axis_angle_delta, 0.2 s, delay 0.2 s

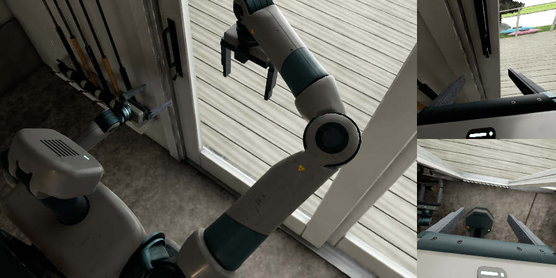R 600 -51 1215, 0 0 -100, 0 -100 0, 128. L 604 386 821, 93 1 -36, 1 -100 0, 128. Camera 37 -401 2007, 38 35 -85, 62 -78 -4

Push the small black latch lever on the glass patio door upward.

right position: 0.0 0.0 0.0; rotation: 0.66 -0.73 0.16 0.1
left position: 0.6 -0.4 -0.1; rotation: 0.05 -1.00 -0.02 1.4
